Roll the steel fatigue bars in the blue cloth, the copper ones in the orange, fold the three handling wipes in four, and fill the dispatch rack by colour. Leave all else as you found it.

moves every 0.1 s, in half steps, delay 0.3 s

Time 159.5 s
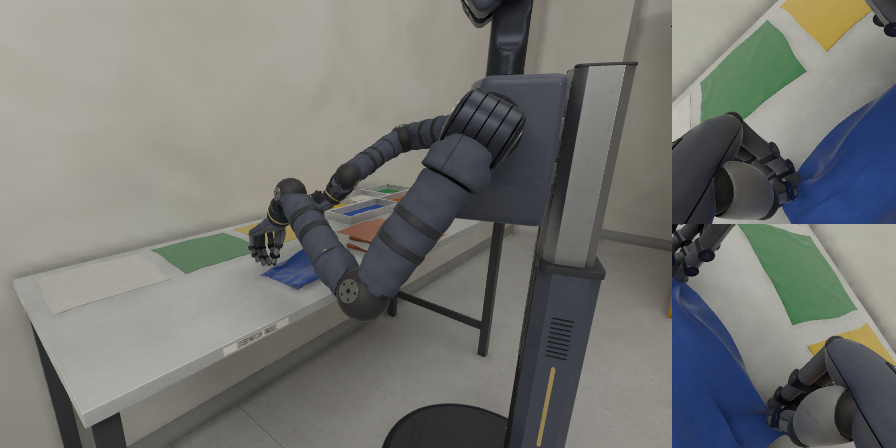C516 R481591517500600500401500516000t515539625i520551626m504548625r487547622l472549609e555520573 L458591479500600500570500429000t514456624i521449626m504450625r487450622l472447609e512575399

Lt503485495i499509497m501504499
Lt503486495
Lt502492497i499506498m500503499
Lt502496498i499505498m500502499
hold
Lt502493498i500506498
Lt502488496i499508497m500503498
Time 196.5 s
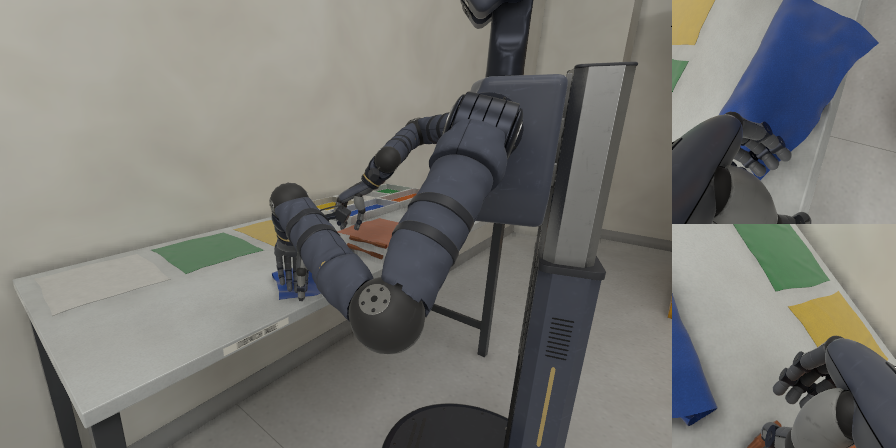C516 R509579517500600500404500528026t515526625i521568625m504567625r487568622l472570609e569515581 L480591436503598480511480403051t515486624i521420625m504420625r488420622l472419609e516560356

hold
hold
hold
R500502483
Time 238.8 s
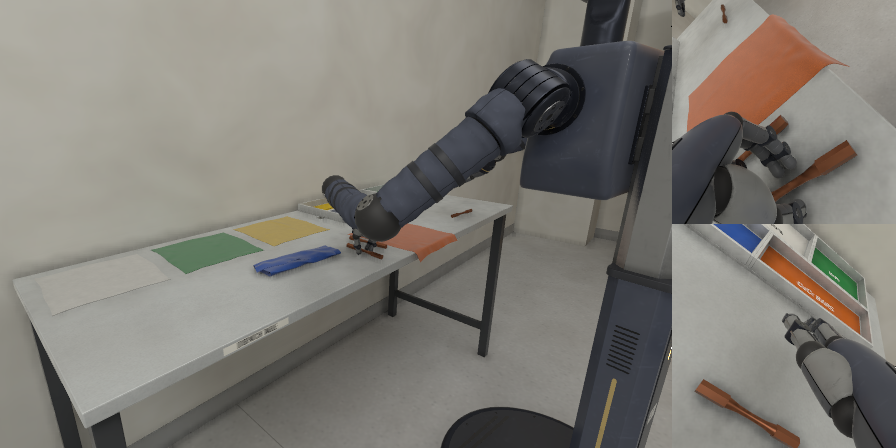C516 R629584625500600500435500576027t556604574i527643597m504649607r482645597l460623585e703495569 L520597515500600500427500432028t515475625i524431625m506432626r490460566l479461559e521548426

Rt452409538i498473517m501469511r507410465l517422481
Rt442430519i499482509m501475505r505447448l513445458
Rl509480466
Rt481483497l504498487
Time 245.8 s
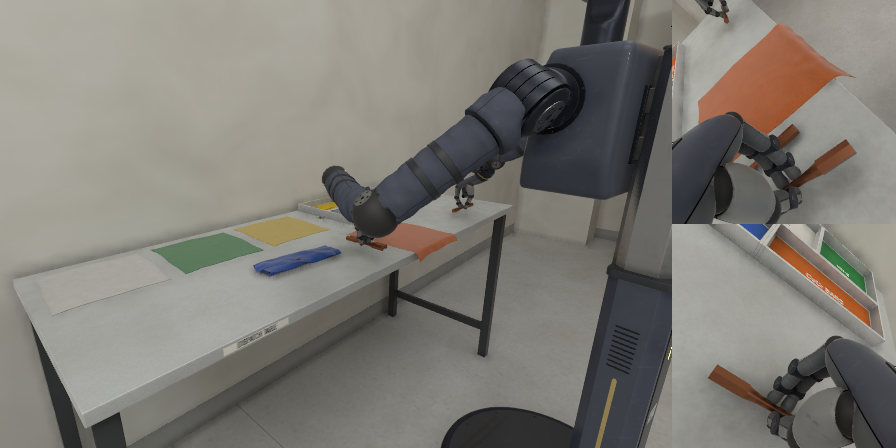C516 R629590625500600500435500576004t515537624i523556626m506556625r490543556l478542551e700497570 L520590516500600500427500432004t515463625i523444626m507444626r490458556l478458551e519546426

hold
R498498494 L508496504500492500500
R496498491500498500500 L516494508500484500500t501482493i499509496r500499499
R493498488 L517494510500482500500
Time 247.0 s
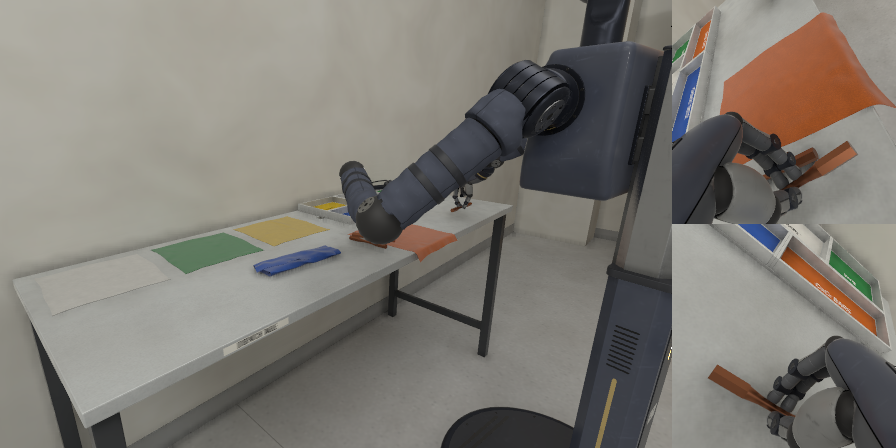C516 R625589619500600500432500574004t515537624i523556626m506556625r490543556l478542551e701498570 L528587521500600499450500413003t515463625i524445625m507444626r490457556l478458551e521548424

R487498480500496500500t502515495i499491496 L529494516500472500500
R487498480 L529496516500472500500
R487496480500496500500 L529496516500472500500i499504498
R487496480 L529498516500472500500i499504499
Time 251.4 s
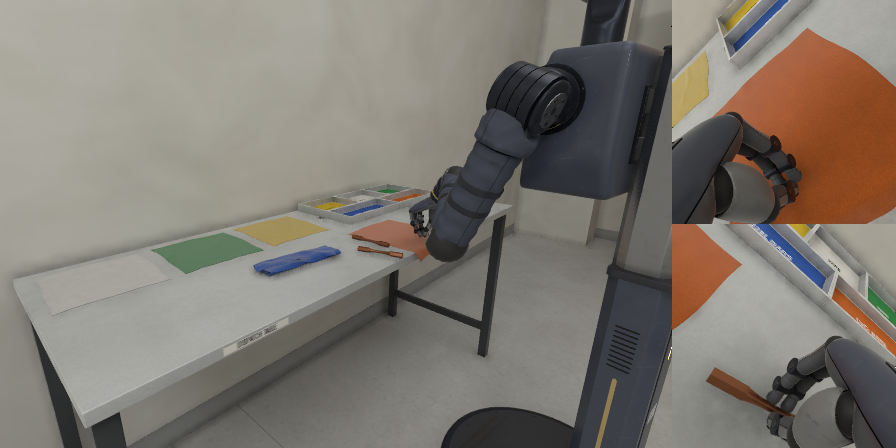C516 R610589597500600500425500566004t514536624i524555625m506556625r490543556l478542551e698500571 L569593541500600500567500426000t516458623i524445625m506446625r490458558l478459554e561569450

R464504452e468512507 L465486476500532497500r500500502
R463504450e468510507 L464490475499532498500r500500502
R463504450 L467492475500532500500r500500502
R467502455 L467496475500530500500l501500500e446476460
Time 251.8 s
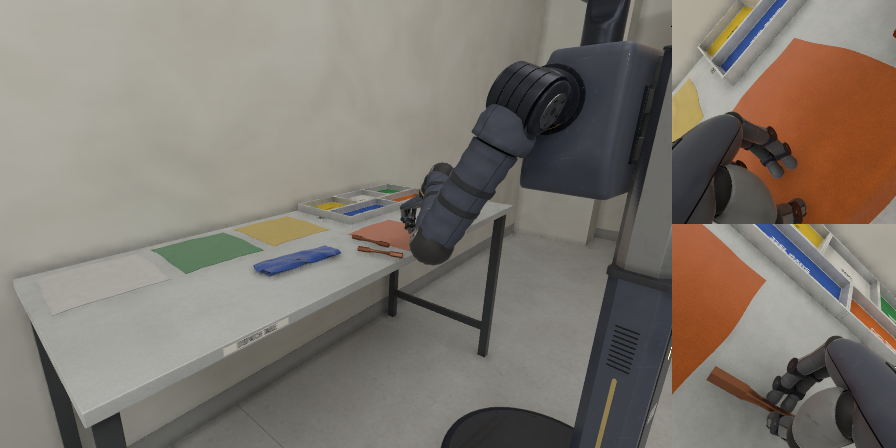C516 R602590587500600500425500566004t515537624i524555625m506556625r490543556l478542551e692504572 L562590537500600500548500412027t515474624i524432626m506432625r490459563l478460558e550567442

R468502457 L465498473500530500500r500501501
R470502455 L461500471500534500500r500501501
R470502455 L459500468502536499500
R468502454e461512501 L458500466502536499500
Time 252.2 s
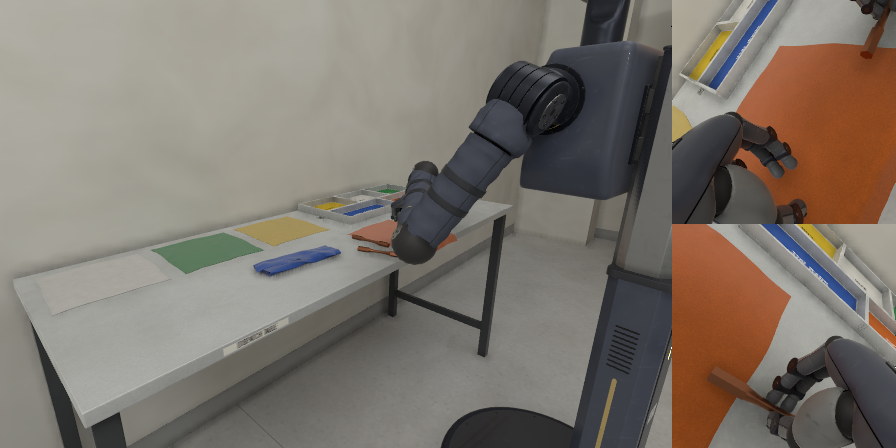C516 R594591577500600500425500566004t515537624i524555625m506556625r490543556l478542551e685507573 L555588531500600500526500403028t515475624i524432626m506432626r490459565l478461559e539562434

R469502451e457514499 L459502468499536498500
R468502449e456514498 L459502468499536498500
R468502449e455516496 L459502468500534500500
R469502451e456516495 L461502471500532500500
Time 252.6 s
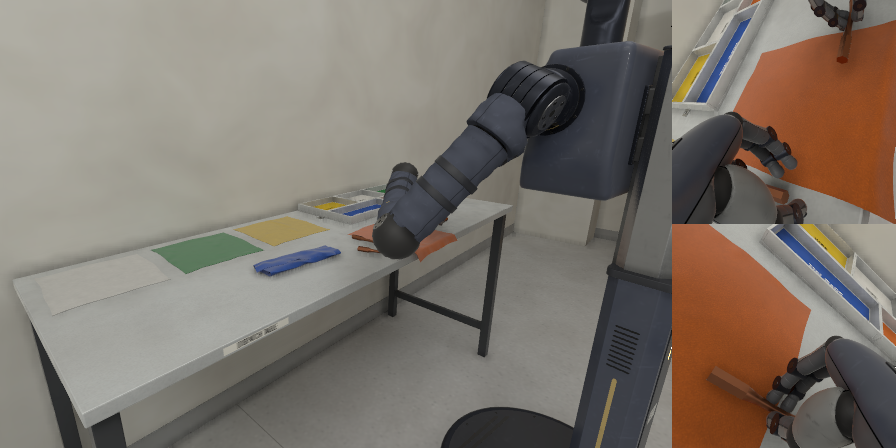C516 R588591567500600500425500566004t515537624i524555625m506556625r490543556l478542551e677510573 L546588525500600500499500400028t515475624i524432626m506432626r490460566l479461559e528555424

R470502453e458516494 L465504473500530500500
R472502456e460516493 L471502477500524500500
R476502461e462512493 L476502481500520500500
R478502467 L485504486499514498500
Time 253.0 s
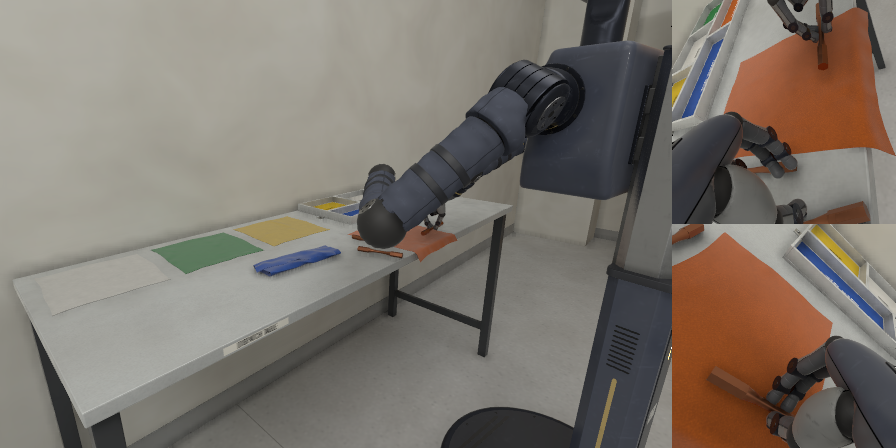C516 R581592556500600500425500566004t515537624i524555625m506556625r490543556l478542551e668513573 L538589518500600500473500404028t515475624i524432626m506432626r490460566l479461559e521547417

R481502471 L491504492499510498500
R487502480 L495506496
R492504486 L499508498
R497504492 L502512499
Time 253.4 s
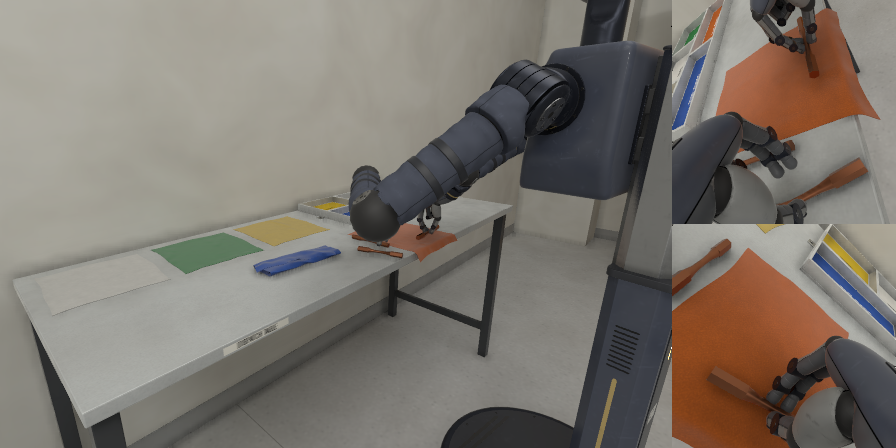C516 R575593548500600500425500566004t515537624i524555625m506556625r490543556l478542551e659516571 L532589514500600500459500409028t515475624i524432626m506432626r490460566l479461559e518543414

R501504494 L502516499
R500506497 L500516500
R500508497 L500516500
R500510497 L499516498
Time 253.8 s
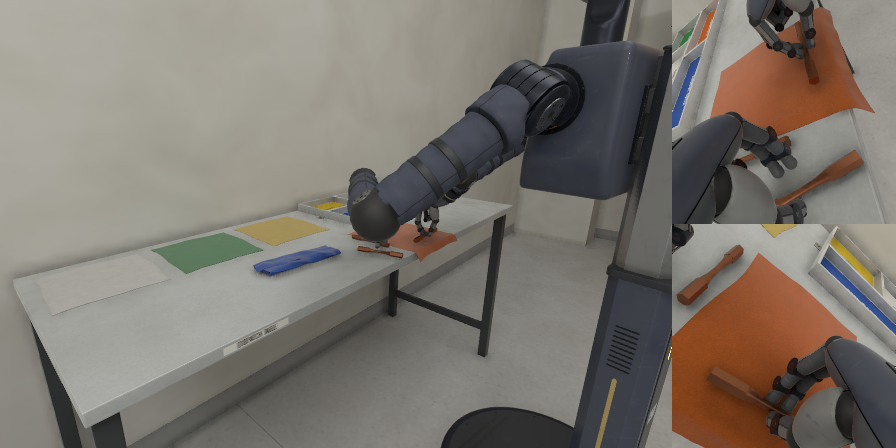C516 R573594544500600500425500566004t515537624i524555625m506556625r490543556l478542551e656518570 L532591513500600500457500410028t515475624i524432626m506432626r490460566l479461559e518543414

R500510497 L499516498
R500508497 L500514500
R500504500 L502512499
R500502500 L502506499
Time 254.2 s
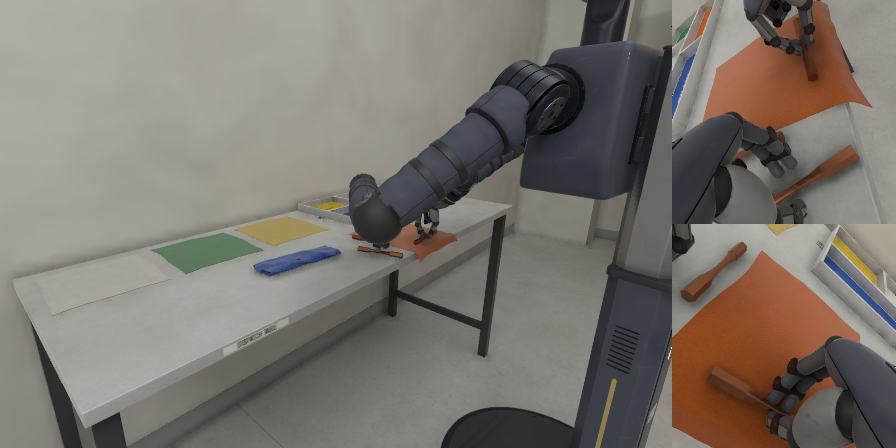C516 R573596544500600500425500566004t515537624i524555625m506556625r490543556l478542551e656520569 L532595513500600499457500410028t515475624i524432626m506432626r490460566l479461559e519545414

hold
hold
hold
R500500500t501508498i499496499m500496499 L500500500503500500500t500496501i500506500m500506500
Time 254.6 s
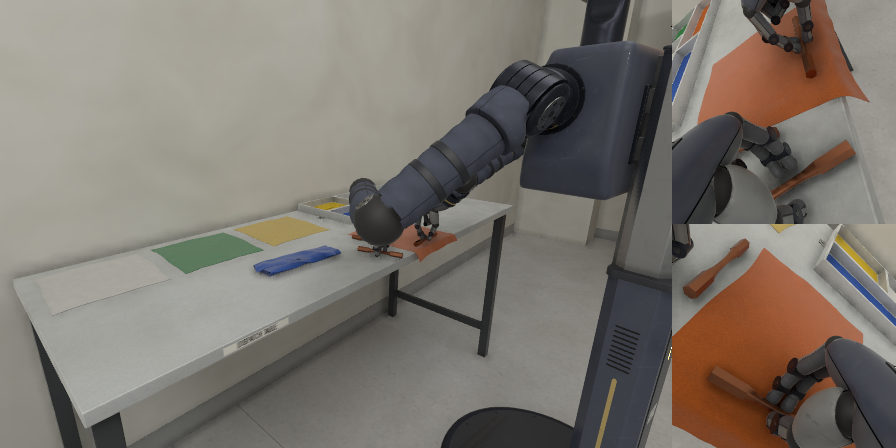C516 R573597544500600500425500566004t515537624i524555625m506556625r490543556l478542551e656521569 L532597513500600499457500410028t515475624i524432626m506432626r490460566l479461559e519545414

R498500501t499500500i500499500m500499500 L500500500504500499500
Rt500498500i500501500m500501500 L502502499505500496500t500495500i500506500m500506500
R498500501t500498500i500503500m500503500 Lt500494500i500506500m500506500
L500502500502500499500t500493500i500506500m500506500
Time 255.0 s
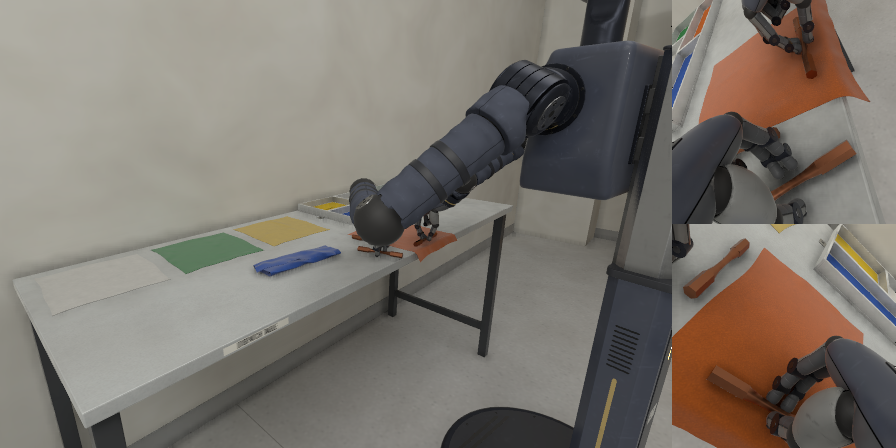C516 R573597544500600500425500566005t515536624i524556625m506556625r490543556l478542551e656521569 L532597513500600501457501410024t515473625i524435626m506435626r490460566l479461559e520545413

Rm500502500 Lt500494500i500507500m500506500
Ri500502500m500502500r500499502l500499501 Lt500493499i500507499m500506499
Rt500499500r500497503l501497503 Li500507499m500506499
Ri500502500r500498506l501498505 Lt500494498i499503499m500502499
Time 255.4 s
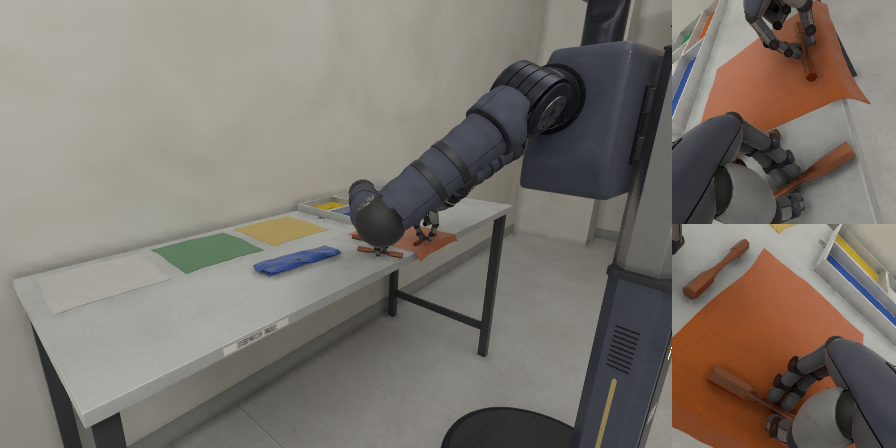C516 R573597544500600500425500566010t515534624i524558625m506559625r490543556l478542551e656521569 L532597513502600503457503410011t515468625i524442626m506442626r490460566l479461559e520545412

Rr500499504 Lt501487496i498504498m500503498r500500498l500500498
R501498502l500500502 Lt502481493i497507497m499506496r500500497
R501494502r500500502l500500503 Lt502480493i498508497m499507496l501500497
R500492500r500500502 Lm499508496r500500497
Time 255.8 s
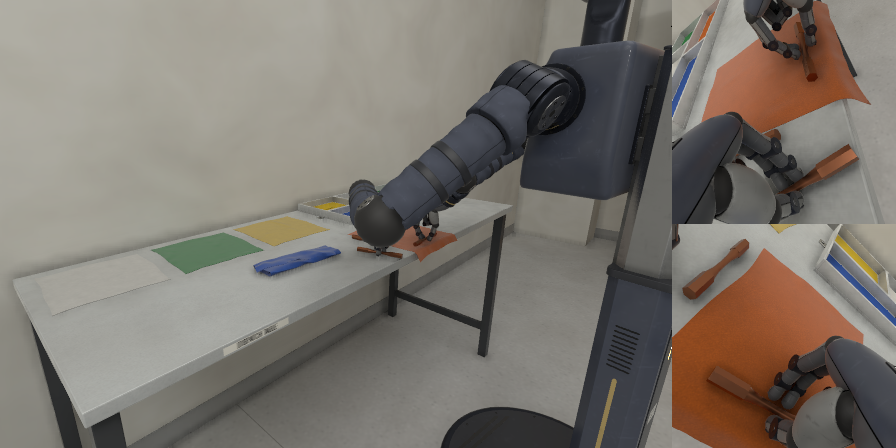C516 R573597544500600500425500566012t514533624i524560625m506561625r490540560l479539555e656521569 L532597513502600503457503410006t515467625i524446626m506446626r490460566l479461559e520545412

R500492500r500500502 Lt502482494i498509496r500500497l501499498
Rr500500502l500500502 Ll500500498
Rr500500502 Lr500500497l500500498
Rr500500502
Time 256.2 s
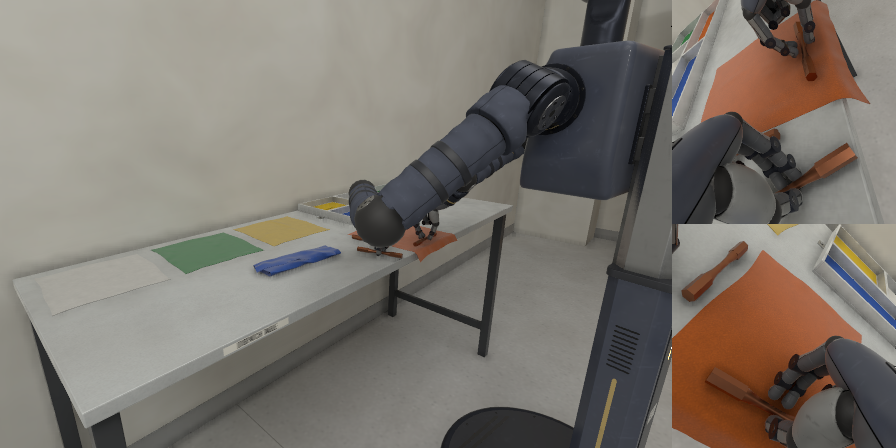C516 R573596544500600500425500566013t515533624i524561625m506561625r490541563l478539558e656520569 L532597513502600503457503410004t515464624i524446626m506445625r490460562l479461556e520545412

Lr500499497l500499498
Rl501500500
hold
R500496500 Lr500499498l500499498
R501488502 L500496500
R503482500e502484506 L500492500
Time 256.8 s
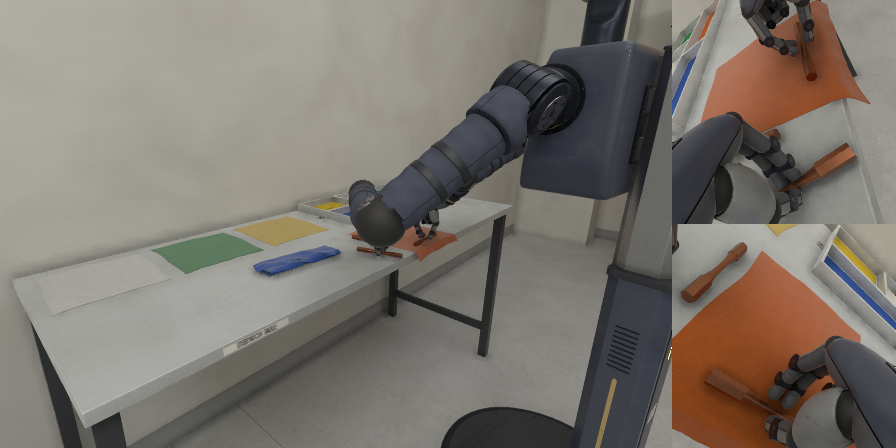C516 R573595544500600500425500566013t515533624i524561625m506561625r490541566l478539559e656520569 L532597513502600503457503410004t515464624i523446625m506445625r490460558l479460553e520545412

R502478499e499482506 L501490502498500501500t501482494r499498499
R503478498 L500490500
R504482499 L500490500
R508484501501500502500 L502492499498498501500
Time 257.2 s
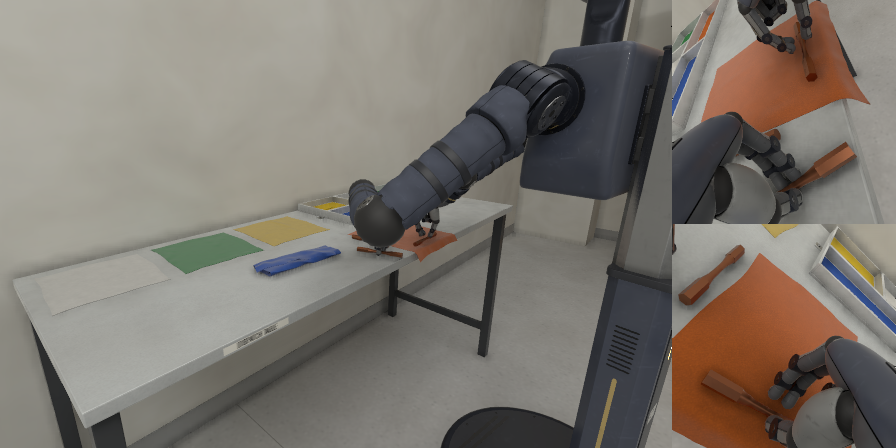C516 R573593544500600500425500566013t515533624i524561625m506561625r490541566l479539559e656518570 L532597513502600503457503410004t515464624i523446625m506445625r490459556l478459551e520545412

R511488502 L502494499498494501500
R518490504504496505500 L502496499500488500500
R525492507506494508500 L502498499500482500500
R530494507507494510500 L504498499498476501500
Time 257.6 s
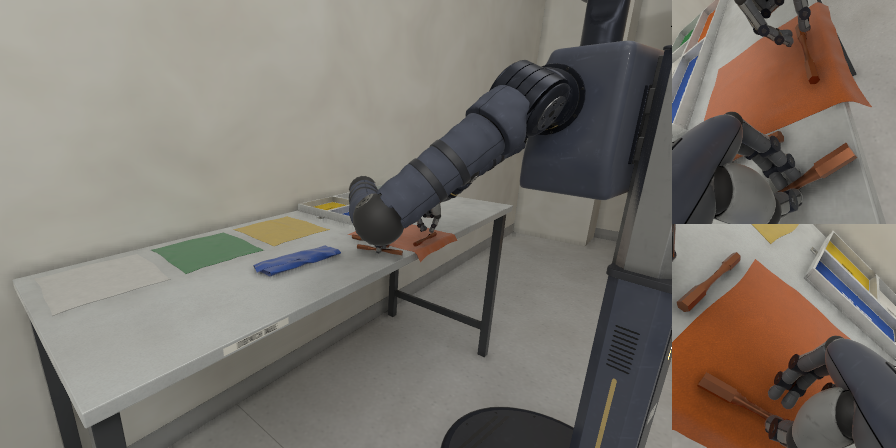C516 R574589544500600500425500566013t515533624i524561625m506561625r490541566l479539559e657516571 L532595513501600501457502410004t515464625i523446625m506445625r490457556l478459551e519545413

R536496508508492511500 L506498498498470501500
R539496509511490514500e557500503 L506498498500466500500
R542496509512490516500e561496502 L504498499500464500500
R542498506512490516500e565504497 L504498499498462501500
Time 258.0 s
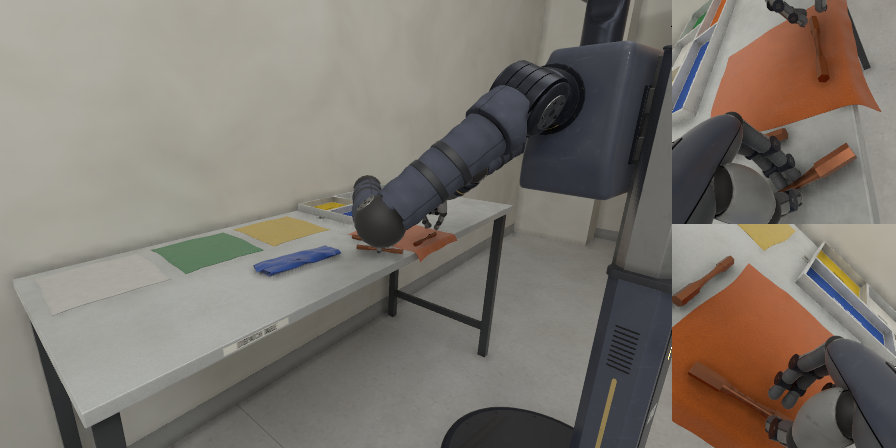C516 R579587545495600504423493564013t515533624i524561625m506561625r490541566l479539559e664516572 L532595513500600501470501405004t515464625i523446625m506445625r490457556l478459551e520545411

R542498506512490516500e567506493 L504498499498462501500
R536498505512490516500 L506498501500464500500
R531500505511490514500 L504498502500466500500
R527502503509492516500 L504500502500470500500
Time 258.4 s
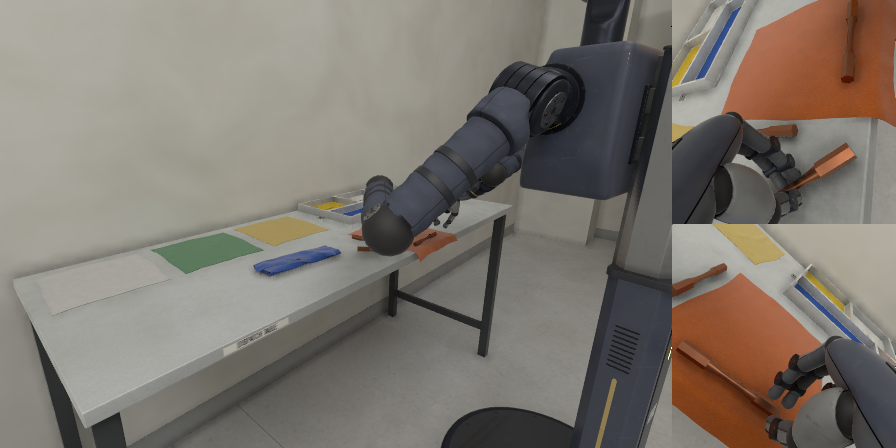C516 R587587548483598512420479556013t515533624i524561625m506561625r490541566l479539559e677516572 L533594512500600500496500400004t515464625i523446625m506445625r490457556l478459551e524549409

R524502502510492517500 L502498503498470501500
R523506501510492520500 L505500504498470501500
R523508501510490520500 L509498506500470500500
R523512501511490522500 L512498509500470500500
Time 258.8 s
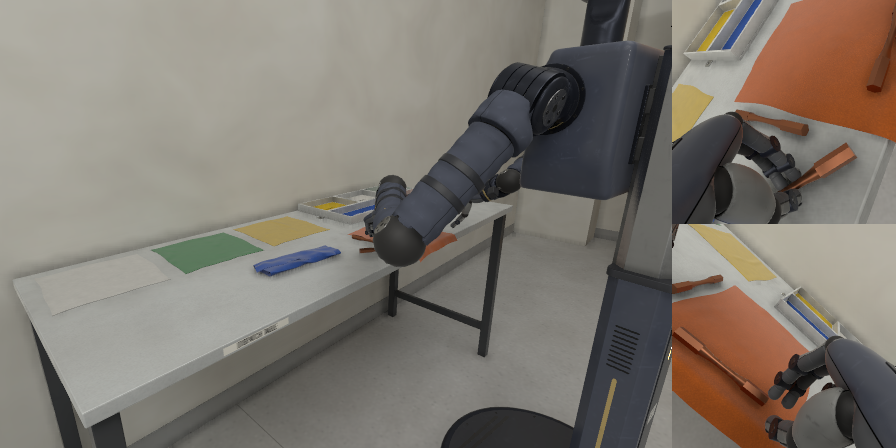C516 R593586549470594518420465549013t515533624i524561625m506561625r490541566l479539559e690517570 L534594513500600500522500402004t515464625i523446625m506445625r490457556l478459551e529554409

R524514499511490524500 L513500510498468501500
R523516498511490524500 L512500513498470501500
R520518500511492524500e518516487 L514498512500472500500
R517518500511492524500 L515498514500474500500
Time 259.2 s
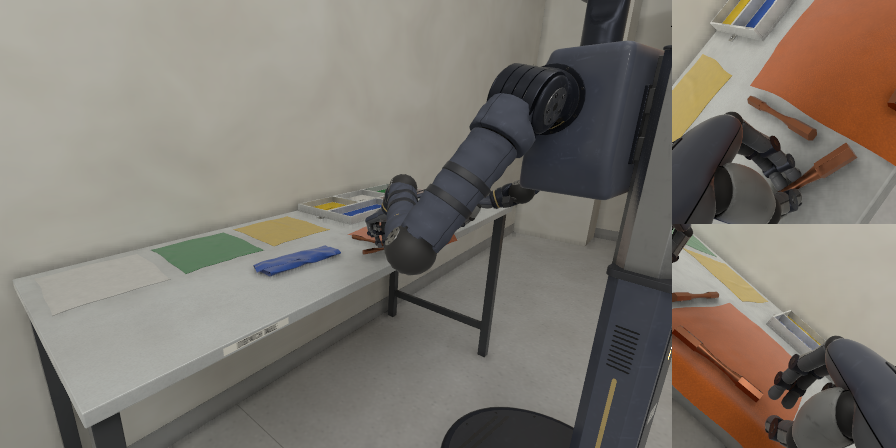C516 R598587549455587523423450540013t515533624i524561625m506561625r490541566l479539559e700520565 L535594514501600500543500410004t515464625i523446625m506445625r490457556l478459551e535560413

R516518498511490524500 L515500514500476500500
R516520498509490523500 L515498517501482502500
R514520499508492521500 L515498517500486503500
R513520500507494517500 L516498518498490501500
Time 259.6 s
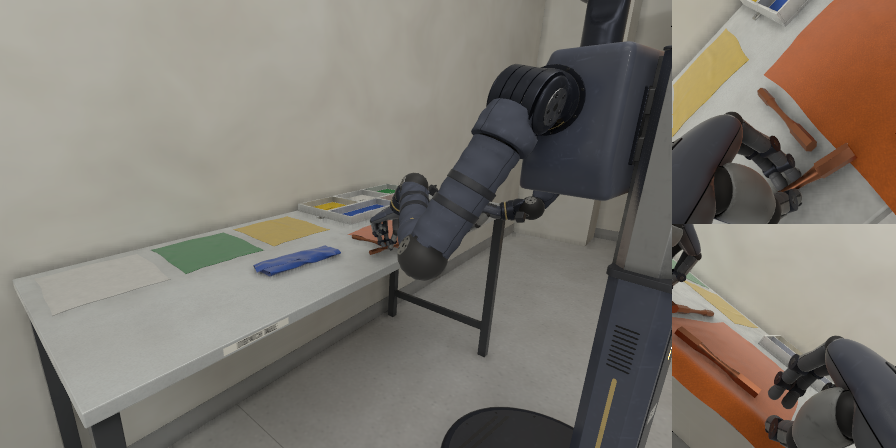C516 R602591549439575526431434530013t515533624i524561625m506561625r490541566l479539559e705524562 L538594517501600500562499422004t515464625i523446625m506445625r490457556l478459551e542565419

R511520502506494515500 L520500520500492500500
R507518500506496511500 L522500523500494500500
R504516499503498508500 L525498527500496500500
R502516499501498504500 L527496530500496500500
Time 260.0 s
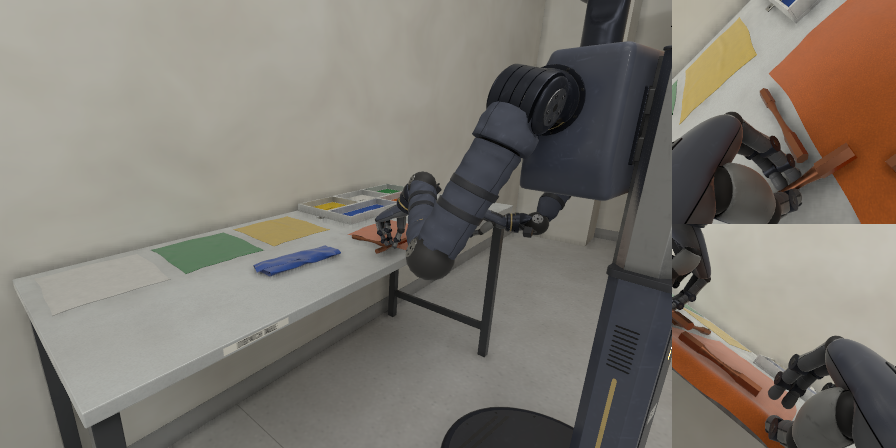C516 R605595549427563526441422522013t515533624i524561625m506561625r490541566l479539559e704528560 L542594520500600500571500429004t515464625i523446625m506445625r490457556l478459551e547568426

R500516500 L531496532
R500516503 L532498533500498500500
R498514504 L532496533500498500500
R495512504 L532496533500496500500e517496537
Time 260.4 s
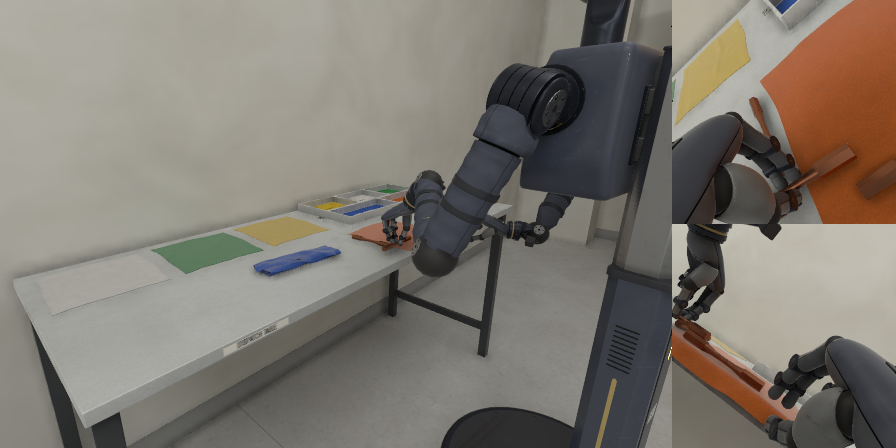C516 R605598549422557525446418518013t515533624i524561625m506561625r490541566l479539559e702532559 L547594526500600500573500432004t515464625i523446625m506445625r490457556l478459551e551569433

R495512504 L531498532
R497510502 L527498530
L526500528
L523500525500498500500
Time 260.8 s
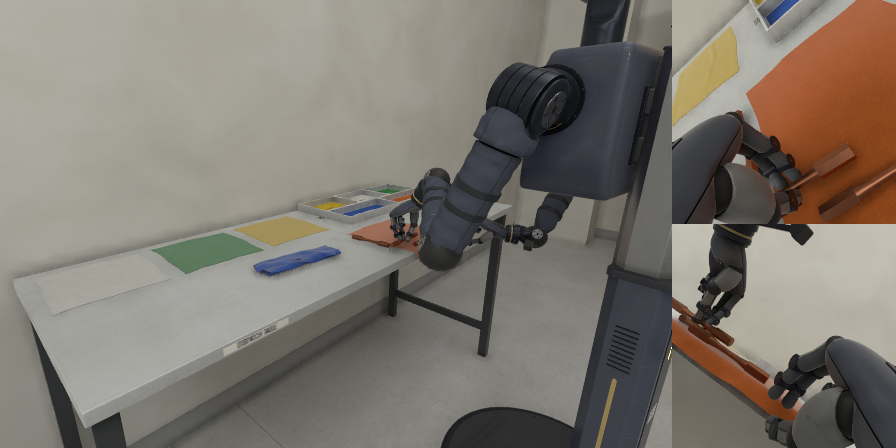C516 R605601550422557525446418518013t515533624i524561625m506561625r490541566l479539559e701534559 L554594533500600500575500434004t515464625i523446625m506445625r490457556l478459551e556569441

R500498500 L521498522
L520498520
L520500520
L520498517
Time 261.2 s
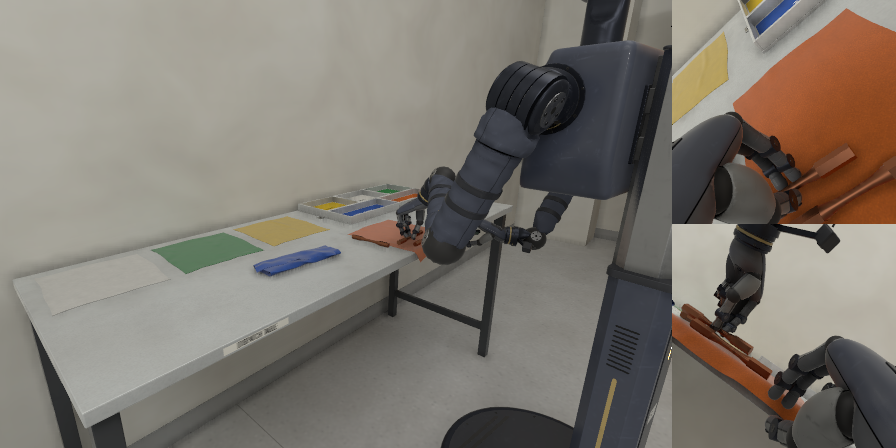C516 R605603550422557525446418518013t515533624i524561625m506561625r490541566l479539559e700535558 L559594540500600499576500435004t515464625i523446625m506445625r490457556l478459551e560569448

L520498517
L519500516
L517500513
L512500509
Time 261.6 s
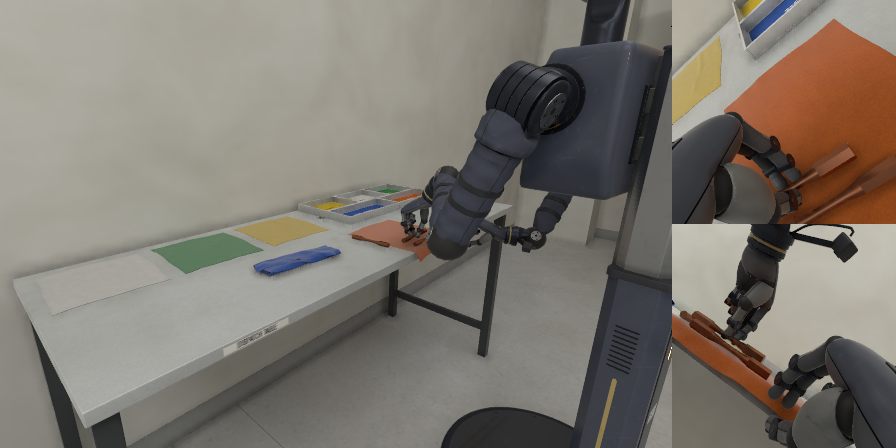C516 R604603550422557525446418518013t515533624i524561625m506561625r490541566l479539559e700534558 L564594544500600499576500435004t515464625i523446625m506445625r490457556l478459551e563568453

L506500505
L504502502
L503504500
L502506499
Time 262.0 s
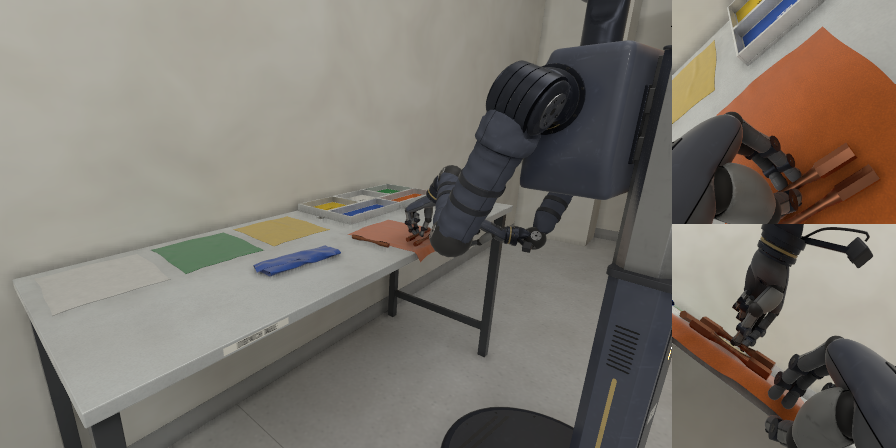C516 R605603550422557525446418518013t515533624i524561625m506561625r490541566l479539559e700534558 L567594547500600499576500435004t515464625i523446625m506445625r490457556l478459551e566567455

L502506499
L502508499
L500508500
L500506500
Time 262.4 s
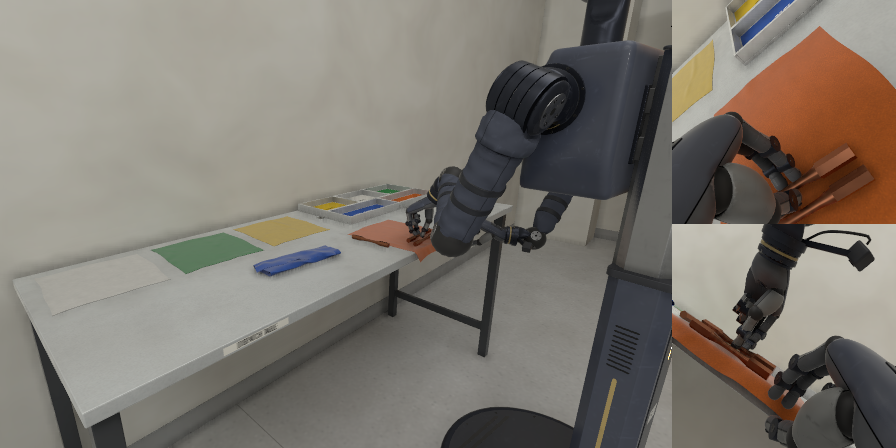C516 R605603550422557525446418518013t515533624i524561625m506561625r490541566l479539559e700534558 L568595547500600499576500435004t515464625i523446625m506445625r490457556l478459551e566568456

hold
hold
hold
hold
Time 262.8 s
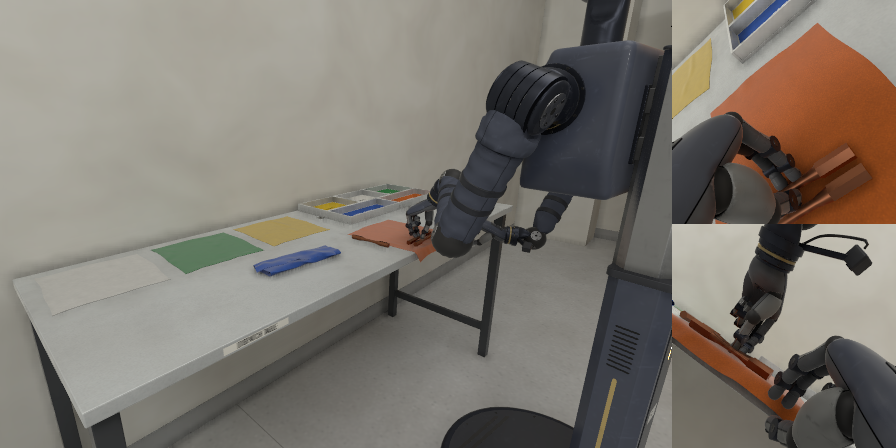C516 R605603550422557525446418518013t515533624i524561625m506561625r490541566l479539559e700534558 L568597547500600500576500435004t515464625i523446625m506445625r490457556l478459551e566568455

L498498501t501486495i499506498m500506497
Lt500495499i500502499m500502499
L497498502t500501500i500499500m500499500
Lt500502500i500498500m500498500
Lt500503500i500497500m500497500
Lt500503500i500496500m500497500
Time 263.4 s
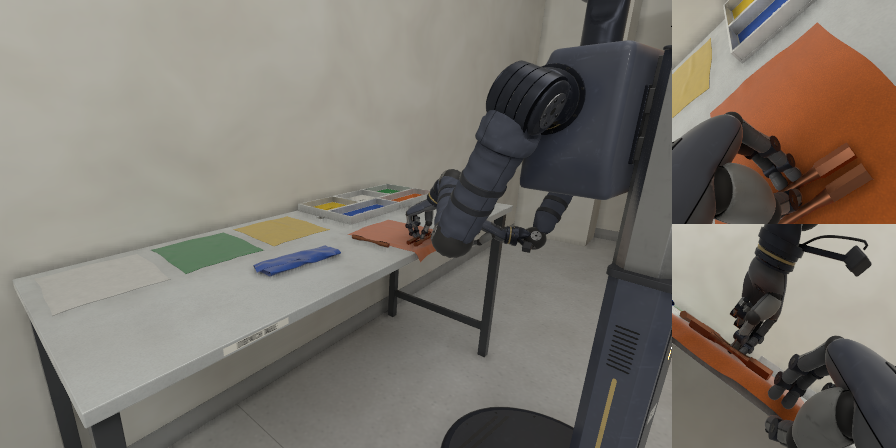C516 R605603550422557525446418518013t515533624i524561625m506561625r490541566l479539559e700534558 L568597548500600499576500435005t515465625i523445626m506445625r490457556l478459551e566568455

L499500498500498500500t500502500i500496500m500497500r500500501l500500501
Lr500501502
L500496500t500499500m500498500l501502503
L500492500r500502506l501502503
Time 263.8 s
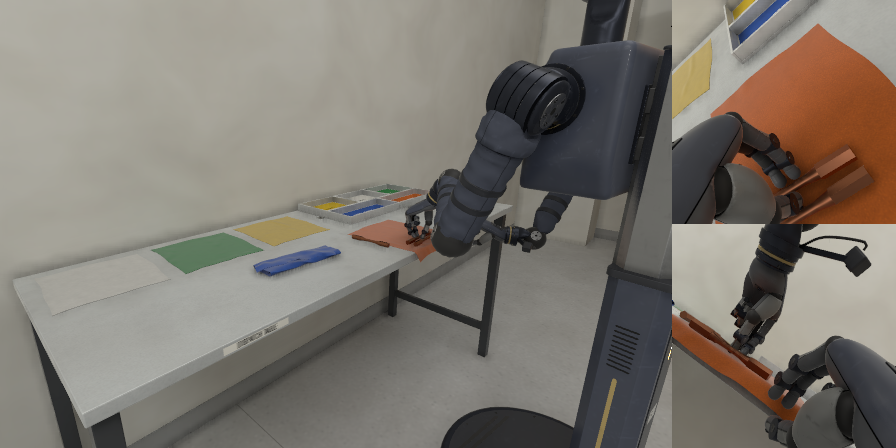C516 R605603550422557525446418518013t515533624i524561625m506561625r490541566l479539559e700534558 L568597548500600500576500435011t514468625i523442625m506442625r490457556l478459551e566568455

L500486500t501499500l500501503
L500484500l501502503
L500484500r500500502l501501504e491496504
L500486500r500500502l501500504
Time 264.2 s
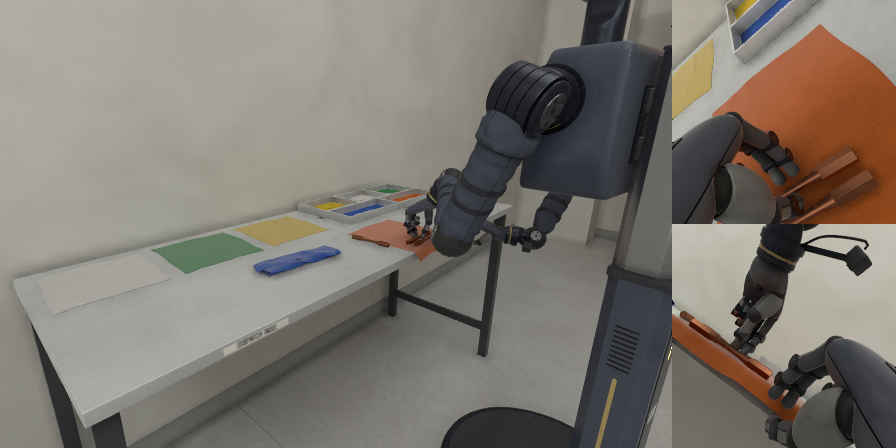C516 R605603550422557525446418518013t515533624i524561625m506561625r490541566l479539559e700534558 L568596548500600500576500435014t514468625i523439625m506439625r490459559l479460554e566568456

Lr500500502
Lr500500502
Lr500500502
hold
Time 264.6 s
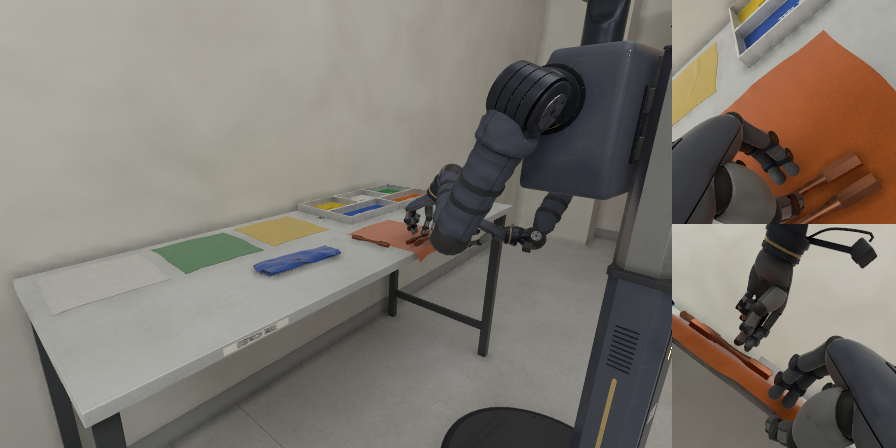C516 R605603550422557525446418518013t515533624i524561625m506561625r490541566l479539559e700534558 L567593548500600500576500435014t515468625i523439625m506439625r490460563l479461558e565567457

L497498500500502500500t500503500i500496500m501496500
L490496497500510500500t500504500i500495500
L482496496500518500500
L475496493500524500500m500498500
L474492492502528499500
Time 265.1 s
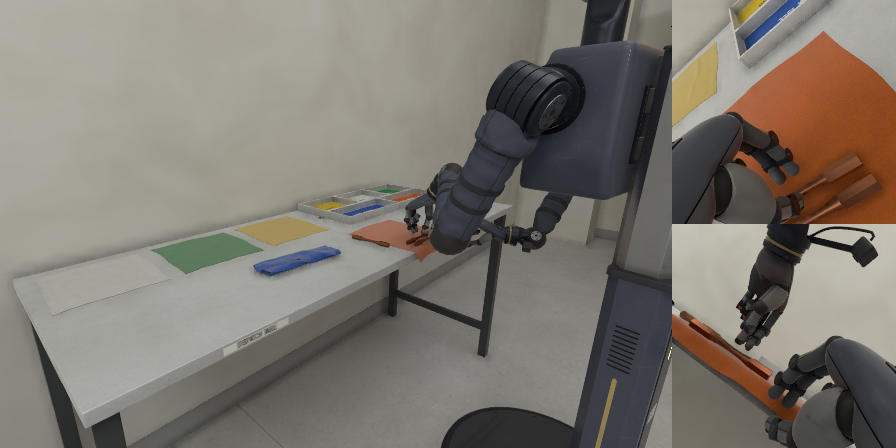C516 R605603550422557525446418518013t515533624i524561625m506561625r490541566l479539559e700534558 L567592548500600499576500435015t515468625i523439625m506438625r490460566l479461559e565567457

L471492491500530500500
L471492491500532500500
L468494491500534500500
L466494491500534500500
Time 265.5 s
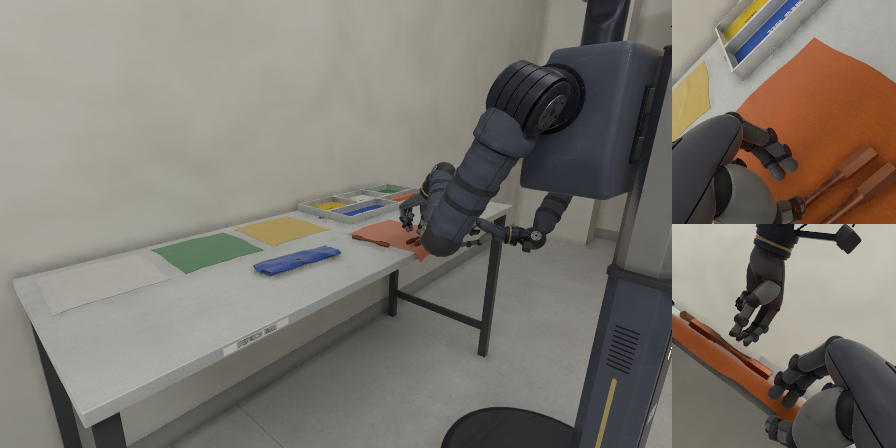C516 R605603550422557525446418518013t515533624i524561625m506561625r490541566l479539559e700534558 L563591547500600500564500423022t515472625i523434625m507435625r490460566l479461559e558567453

L466494491499534498500
L467494492500534497500
L467494492502534499500
L468496491500534500500
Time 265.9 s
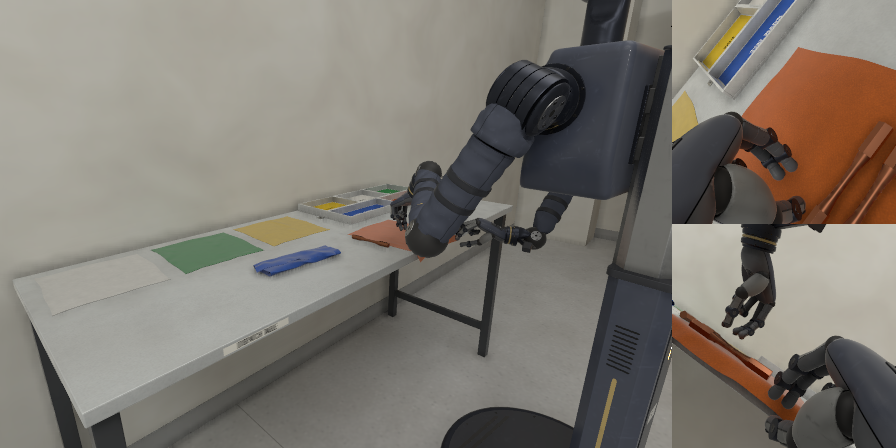C516 R605603550422557525446418518013t515533624i524561625m506561625r490541566l479539559e700534558 L556590545499600500543500410022t515472625i523434625m506434625r490460566l479461559e549564447

L468496491500534500500
L470498493500532500500
L471500494500530500500
L471502494502532499500
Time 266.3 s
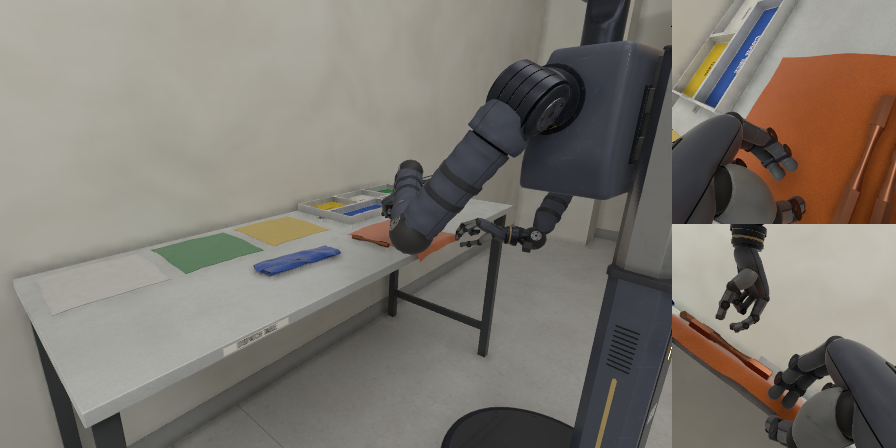C516 R605603550422557525446418518013t515533624i524561625m506561625r490541566l479539559e700534558 L549588543500600500518500402022t515472625i523434625m506434625r490460566l479461559e539560443

L470502493502534499500
L467502492502534499500
L467504492502534499500
L467504492502534499500
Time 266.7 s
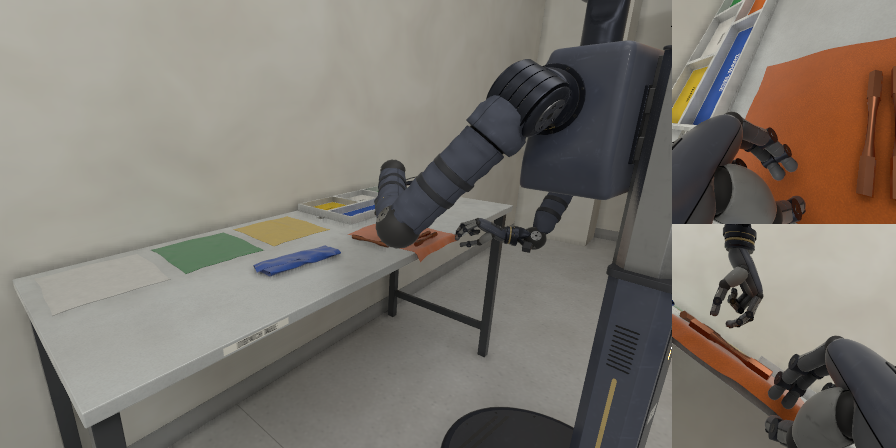C516 R605603550422557525446418518013t515533624i524561625m506561625r490541566l479539559e700534558 L543588542500600500493500400022t515472625i523434625m506434625r490460566l479461559e532556440

L468506491502534499500
L468506491502534499500
L470506493502532499500
L474506495502528499500
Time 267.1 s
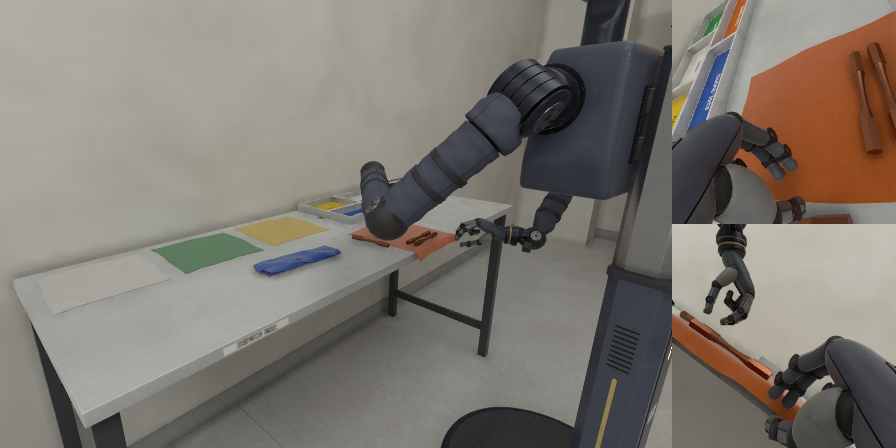C516 R604603550422557525446418518013t515533624i524561625m506561625r490541566l479539559e700534558 L536589540500600501468501405022t515472625i523434625m506434625r490460566l479461559e526551439

L478508497502524499500
L482506496502520499500
L488506497500514500500
L492506499500508500500
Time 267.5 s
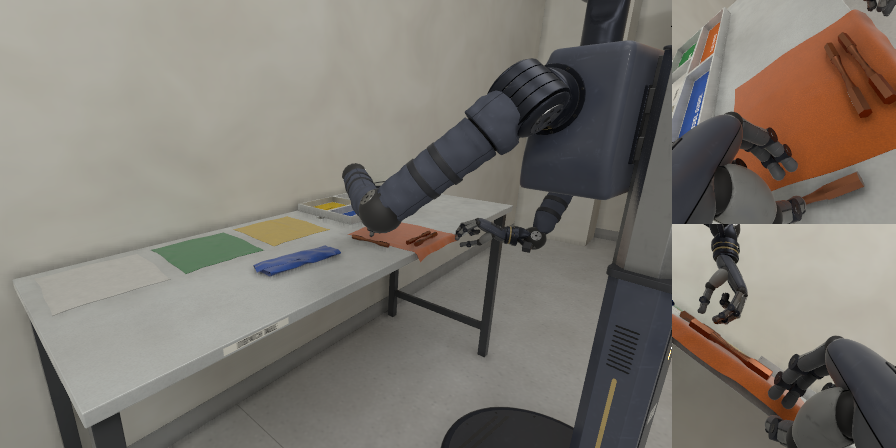C516 R604603550422557525446418518013t515533624i524561625m506561625r490541566l479539559e700534558 L529591538502600502447503415022t515472625i523434625m506434625r490460566l479461559e523548441

L496508498
L499508498
L500510500
L500512500
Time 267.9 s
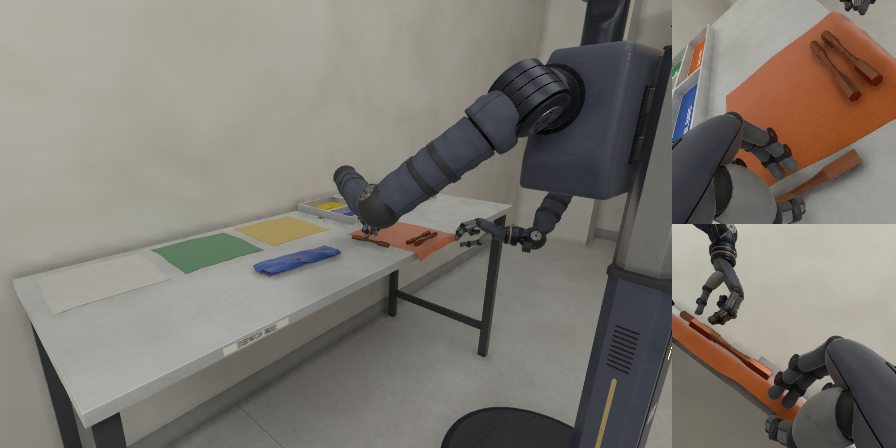C516 R604603550422557525446418518013t515533624i524561625m506561625r490541566l479539559e700534558 L526592538502600503437504422022t515472625i523434625m506434625r490460566l479461559e523546443

L502512499
L502510499
L500510500
L500510500
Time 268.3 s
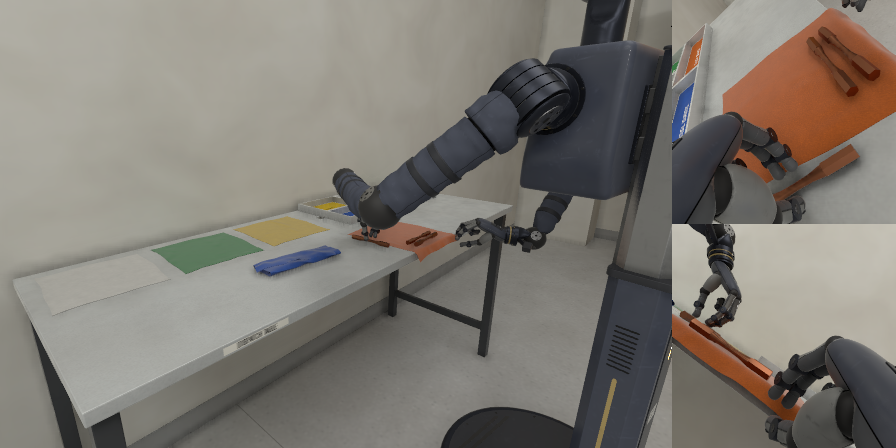C516 R605603550422557525446418518013t515533624i524561625m506561625r490541566l479539559e700534558 L526594538503600502437503422022t515472625i523434625m506434625r490460566l479461559e523547443

L501508502
L501506502
hold
hold
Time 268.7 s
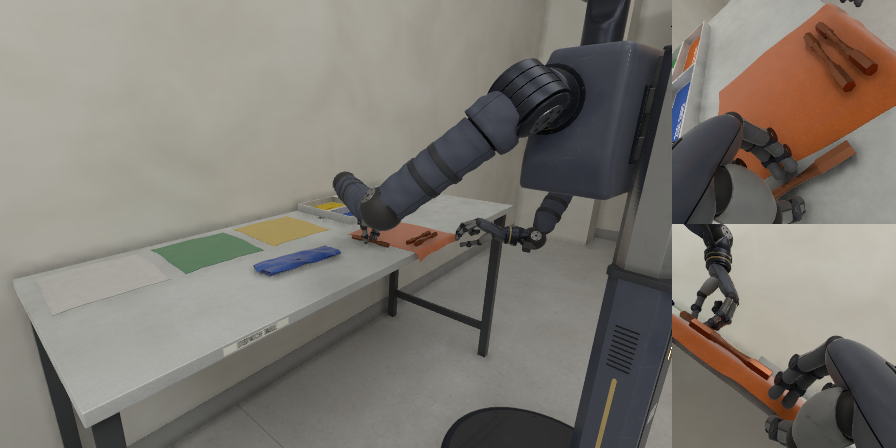C516 R605603550422557525446418518013t515533624i524561625m506561625r490541566l479539559e700534558 L526596538502600503437504422022t515472625i523434625m506434625r490460566l479461559e524548443

L502504499t500493500i500505500m500505500
hold
L503506500t500492499i500505500m500505500
Lt500493499i500506500m500505500
Lt500493499i500505500m500505500
